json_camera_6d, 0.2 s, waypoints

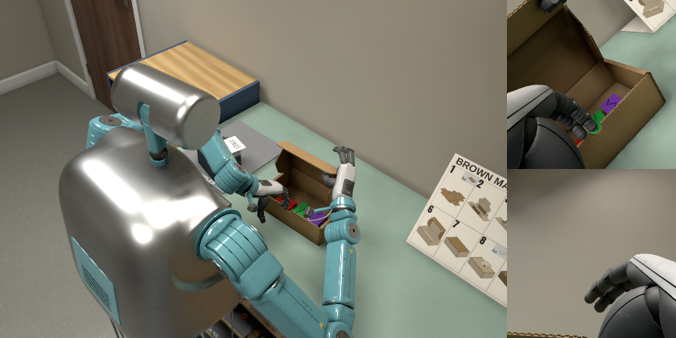R 214 -19 1330, -22 -45 86, 47 -83 -31, 55, tips 15 12 125, 21 82 126, 4 82 125. L 60 124 1412, 13 74 65, -79 48 -38, 67, tips 16 -6 125, 22 -87 125, 4 -88 125. Base. Camera 1146, 0 -74 -67
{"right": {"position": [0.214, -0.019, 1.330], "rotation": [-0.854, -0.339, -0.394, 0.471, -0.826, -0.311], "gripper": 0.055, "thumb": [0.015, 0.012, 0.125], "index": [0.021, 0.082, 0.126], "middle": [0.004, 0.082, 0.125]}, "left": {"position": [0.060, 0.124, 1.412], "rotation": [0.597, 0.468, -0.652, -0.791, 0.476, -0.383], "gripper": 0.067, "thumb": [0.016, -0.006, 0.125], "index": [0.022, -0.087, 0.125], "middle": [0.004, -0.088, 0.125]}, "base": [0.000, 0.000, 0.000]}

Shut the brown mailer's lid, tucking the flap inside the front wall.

{"right": {"position": [0.205, 0.000, 1.336], "rotation": [-0.847, -0.296, -0.442, 0.446, -0.848, -0.286], "gripper": 0.085, "thumb": [0.015, -0.004, 0.125], "index": [0.021, 0.097, 0.126], "middle": [0.004, 0.098, 0.125]}, "left": {"position": [0.061, 0.129, 1.413], "rotation": [0.530, 0.505, -0.682, -0.829, 0.477, -0.291], "gripper": 0.046, "thumb": [0.016, -0.017, 0.125], "index": [0.022, -0.074, 0.125], "middle": [0.004, -0.076, 0.125]}, "base": [0.000, 0.000, 0.000]}
